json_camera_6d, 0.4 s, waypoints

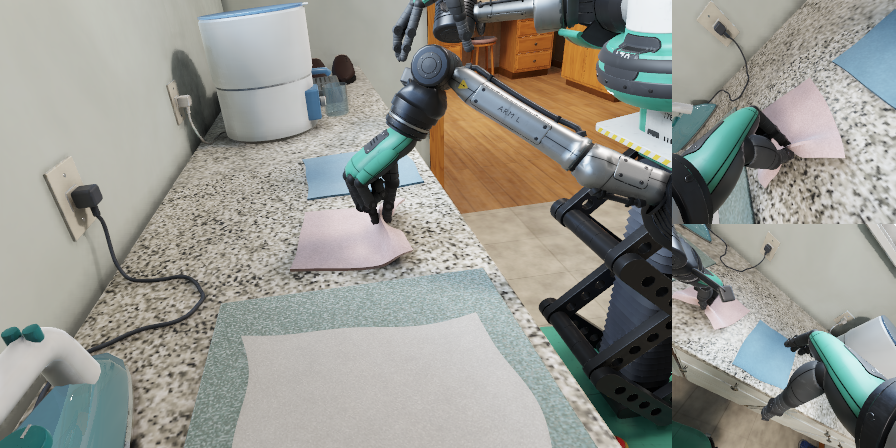R 175 -307 791, 12 87 47, -99 13 0, 96, tips 15 -12 123, 21 106 124, 4 106 125, -13 107 122, -28 104 102. L 65 -13 675, 21 86 47, 98 -20 -7, 0, tips 15 -37 126, 16 -54 126, 6 -45 63, -10 -41 57, -22 -41 51. Camera 350, -12 -87 -47
{"right": {"position": [0.175, -0.307, 0.791], "rotation": [0.064, 0.468, -0.881, -0.991, 0.134, -0.001], "gripper": 0.096, "thumb": [0.015, -0.012, 0.123], "index": [0.021, 0.106, 0.124], "middle": [0.004, 0.106, 0.125], "ring": [-0.013, 0.107, 0.122], "little": [-0.028, 0.104, 0.102]}, "left": {"position": [0.065, -0.013, 0.675], "rotation": [-0.035, -0.471, 0.882, 0.978, -0.199, -0.067], "gripper": 0.000, "thumb": [0.015, -0.037, 0.126], "index": [0.016, -0.054, 0.126], "middle": [0.006, -0.045, 0.063], "ring": [-0.010, -0.041, 0.057], "little": [-0.022, -0.041, 0.051]}}

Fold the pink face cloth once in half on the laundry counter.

{"right": {"position": [0.175, -0.307, 0.792], "rotation": [0.064, 0.467, -0.882, -0.991, 0.134, 0.000], "gripper": 0.096, "thumb": [0.015, -0.012, 0.123], "index": [0.021, 0.106, 0.124], "middle": [0.004, 0.106, 0.125], "ring": [-0.013, 0.107, 0.122], "little": [-0.028, 0.104, 0.102]}, "left": {"position": [0.032, -0.032, 0.666], "rotation": [-0.138, -0.454, 0.880, 0.910, -0.409, -0.068], "gripper": 0.000, "thumb": [0.016, -0.055, 0.120], "index": [0.019, -0.038, 0.121], "middle": [0.006, -0.045, 0.062], "ring": [-0.010, -0.043, 0.056], "little": [-0.022, -0.042, 0.051]}}
